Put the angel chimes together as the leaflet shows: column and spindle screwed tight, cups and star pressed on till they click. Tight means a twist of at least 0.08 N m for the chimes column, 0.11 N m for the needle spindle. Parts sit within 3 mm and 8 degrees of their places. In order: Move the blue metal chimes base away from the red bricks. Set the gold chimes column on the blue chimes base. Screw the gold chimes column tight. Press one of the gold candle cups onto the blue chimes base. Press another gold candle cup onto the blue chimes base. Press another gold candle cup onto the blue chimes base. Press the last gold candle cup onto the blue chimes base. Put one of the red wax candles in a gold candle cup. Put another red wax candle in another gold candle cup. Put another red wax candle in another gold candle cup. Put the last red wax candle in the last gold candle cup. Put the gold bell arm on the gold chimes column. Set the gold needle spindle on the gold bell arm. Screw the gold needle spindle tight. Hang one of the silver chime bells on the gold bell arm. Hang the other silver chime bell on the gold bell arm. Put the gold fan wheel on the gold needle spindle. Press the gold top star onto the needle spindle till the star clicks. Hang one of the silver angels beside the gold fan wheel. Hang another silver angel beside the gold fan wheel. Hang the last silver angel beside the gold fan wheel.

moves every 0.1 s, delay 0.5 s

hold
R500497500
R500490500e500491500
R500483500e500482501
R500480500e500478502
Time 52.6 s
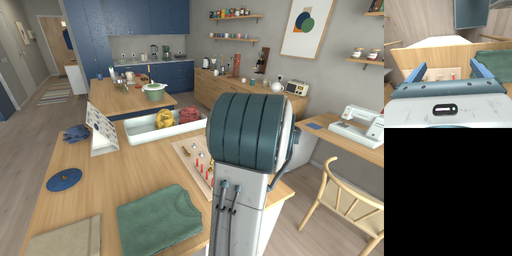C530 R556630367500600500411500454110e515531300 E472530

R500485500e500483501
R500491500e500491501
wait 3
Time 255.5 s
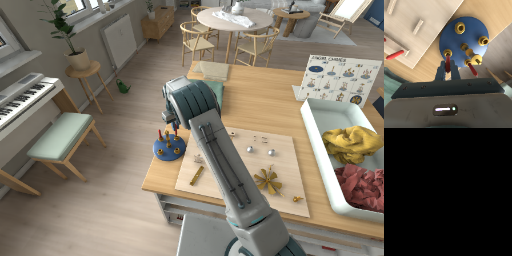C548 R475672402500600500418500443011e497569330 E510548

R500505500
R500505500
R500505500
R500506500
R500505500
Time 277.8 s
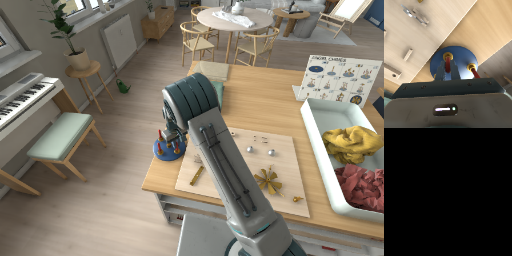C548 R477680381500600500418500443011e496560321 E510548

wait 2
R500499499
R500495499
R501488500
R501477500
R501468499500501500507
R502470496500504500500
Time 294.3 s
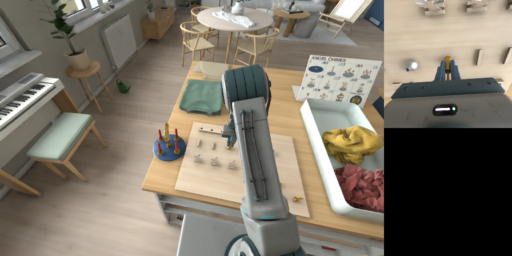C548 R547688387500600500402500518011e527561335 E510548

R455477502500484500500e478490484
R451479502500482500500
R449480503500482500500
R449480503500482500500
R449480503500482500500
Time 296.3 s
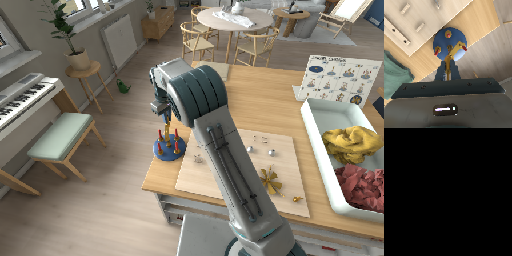C548 R466646392500600500432500427011e498554317 E510548

hold
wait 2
R501500499
R503501498
R504501497
R505501497
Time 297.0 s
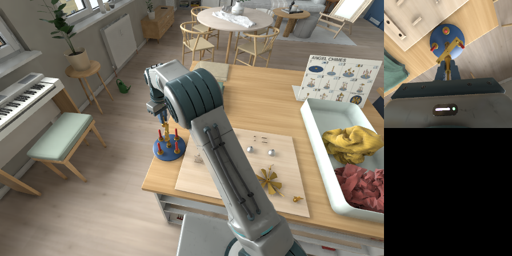C548 R463647392500600500435500424011e497555318 E510548

R504502497
R503503498
R502504499
R501504499
R500505500
R500505500
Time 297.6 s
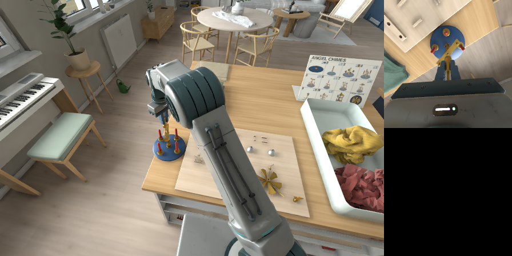C548 R464647391500600500435500424011e498554317 E510548

R500505500
R501505499
R500505500
R500505500
R500505500
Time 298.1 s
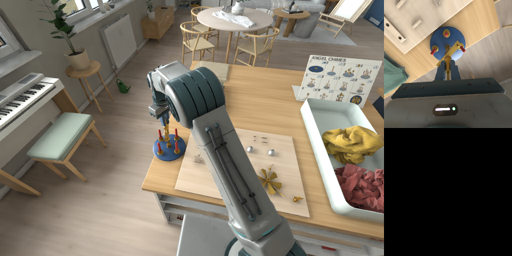C548 R465650390500600500435500424011e498554317 E510548

R501505500
R500504500
R500505500
R500505500
R500505500
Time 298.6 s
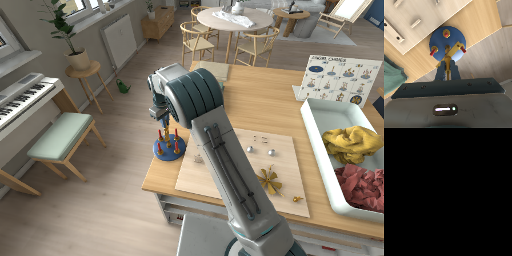C548 R465653390500600500435500424011e497555318 E510548

R500503500
hold
hold
R500500500
hold
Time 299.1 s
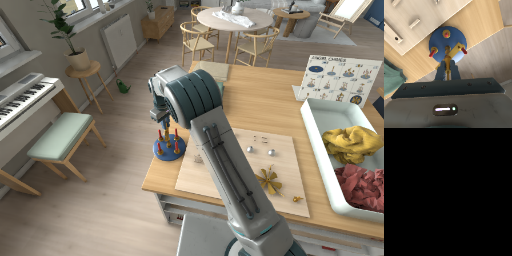C548 R465655390500600500435500424011e497557319 E510548

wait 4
R500500500500522500500
R500500500500544500500
R500500500500554500500
R500500500500555500500
R501500500500555500500
R501501500500554500500
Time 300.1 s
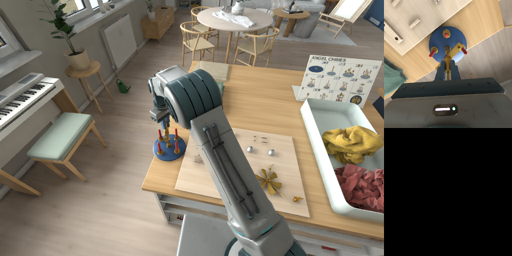C548 R465655390500600500433500425011e497556319 E510548

R501501500500554500500e483507492
R501501500500555499500
R501501500500555499500
R501501500500555500500
R501501500500555500500
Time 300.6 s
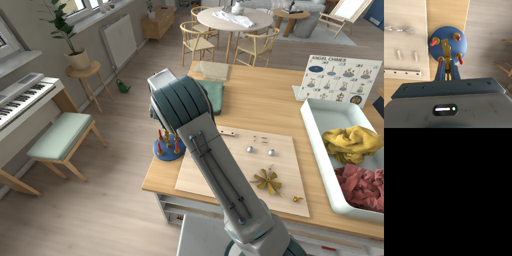C548 R465655390500600500401500512011e491558316 E510548

R501501500499554499500
R501501500499554500500
R502501500500555500500
R502501500500555499500e484512494
R502501500499551499500
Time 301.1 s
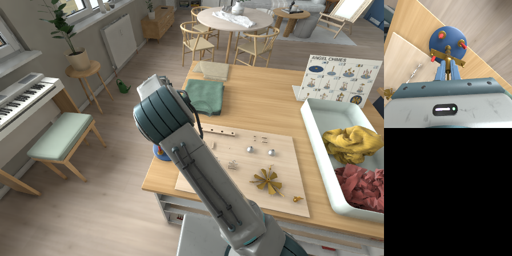C548 R465655390499600500455499590011e483561312 E510548

R502501500500533499500
R501501500500513500500
hold
hold
R501501500500500500515
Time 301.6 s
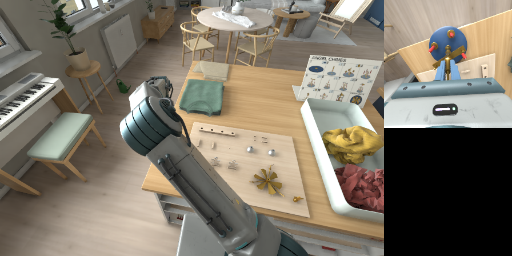C548 R465655390499600500549500587011e477565309 E510548

R502501500500500500511
hold
hold
R499500499500487500500
R500500500500466500500
